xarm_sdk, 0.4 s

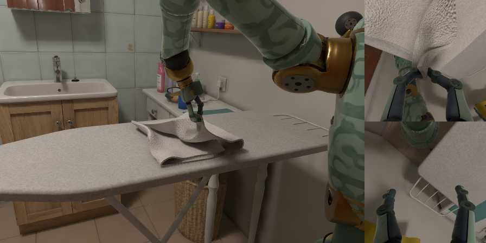R 352 45 1054, 0 0 -100, 0 100 0, 83, tips 0 -50 96, 0 49 97. L 97 379 976, 21 -36 -91, 96 -11 26, 0, tips 0 4 92, 0 -2 93. Camera -543 208 1195, 89 31 -33, 34 -94 5
right.set_servo_cartesian([352.1, 45.0, 1054.4, -179.8, -0.1, -179.9])
right.set_gripper_position(850)
right.move_thumb(0.0, -49.5, 96.4)
right.move_index(0.0, 49.0, 96.9)
left.set_servo_cartesian([96.6, 379.4, 976.2, 163.9, 18.7, 78.3])
left.set_gripper_position(0)
left.move_thumb(0.0, 4.2, 91.8)
left.move_index(0.0, -1.7, 92.8)

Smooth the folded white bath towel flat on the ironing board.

right.set_servo_cartesian([352.3, 45.0, 1054.4, -179.9, -0.1, -180.0])
left.set_servo_cartesian([89.9, 379.1, 939.2, 157.6, 16.5, 78.2])
left.move_thumb(0.0, -21.9, 66.5)
left.move_index(0.0, 32.2, 47.5)
